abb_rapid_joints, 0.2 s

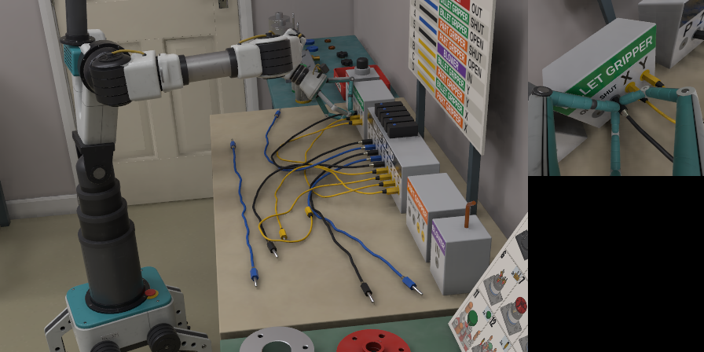R joints 100 16 -103 79 -140 93 69, 777 -136 40, 63 -54 -56, -73 -17 -66, 5, tips 0 0 156, 12 7 166, -12 6 166. Torso joints 251. Base. Camera -250 -1905 877, 33 83 -45, 91 -40 -6
MoveAbsJ [99.8,16.3,-103.0,78.7,-139.6,93.3,69.1], vmax, fine, tool0;
g_MoveTo 5.4;
Set_thumb [0.0,-0.2,156.3];
Set_index [11.6,6.6,165.6];
Set_middle [-12.5,5.9,165.9];
Set_torso [250.7];
Set_base [0.0,0.0,0.0];

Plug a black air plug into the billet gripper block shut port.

MoveAbsJ [99.7,16.0,-102.8,78.1,-139.7,93.4,69.1], vmax, fine, tool0;
g_MoveTo 2.5;
Set_thumb [0.0,0.8,158.2];
Set_index [-10.4,-5.4,150.5];
Set_middle [9.5,-5.8,150.8];
Set_base [0.0,0.1,0.0];
